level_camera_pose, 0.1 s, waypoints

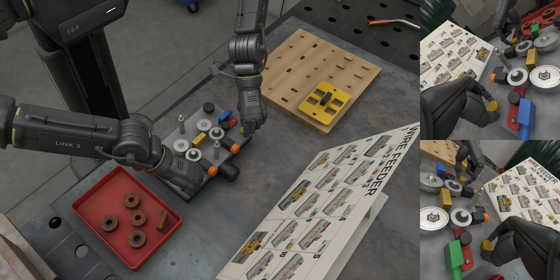R -52 714 379, 0 100 0, 100 0 -8, 7, tips 13 26 104, 13 55 105, 6 36 59, -8 34 52, -17 33 47. L 87 714 536, 0 100 0, -16 0 99, 8, tips 13 -25 104, 14 -54 105, 5 -37 58, -8 -34 52, -17 -33 47. Base. Camera 778, 0 82 58, 100 0 0
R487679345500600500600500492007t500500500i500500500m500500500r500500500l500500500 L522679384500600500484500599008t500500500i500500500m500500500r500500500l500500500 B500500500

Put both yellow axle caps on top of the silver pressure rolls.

R487677345500600500600500492000t501515495i502485495m500500497r500500499l500500498 L522677384501600500484500599000t502485495i502515495m500500497r500500499l500500498
